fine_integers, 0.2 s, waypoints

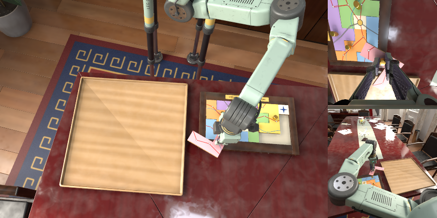R 698 146 110, 0 0 -100, 100 2 0, 14. Base. Camera 958 -45 1050, -36 -1 -93, -3 100 0
69788,14625,11014,21938,22430,28,1383,0,0,0

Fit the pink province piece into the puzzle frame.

68413,19882,11014,20464,23864,-67,777,-9,5,0
